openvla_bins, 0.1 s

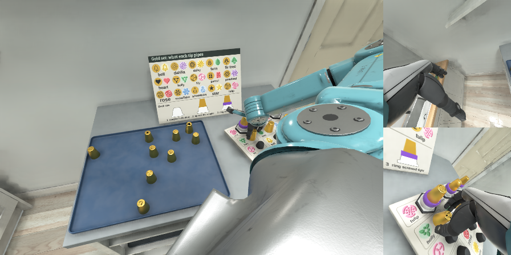R 257 20 723, 0 70 72, 70 -51 50, 51, tips 15 14 125, 21 79 125, 4 80 126. L -506 -36 3, 0 70 72, 79 44 -43, 96, tips 15 12 123, 21 -106 124, 4 -106 125. Base. Head -52 46. Camera 1403, 0 -69 -72

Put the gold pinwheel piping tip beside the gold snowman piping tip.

128 126 126 128 128 128 135 128 128 128 128 128 128 128 128 128 128 128 128 128 128 128 255 128 128 128 128 128 128 128 128 128 128 128 128 128 128
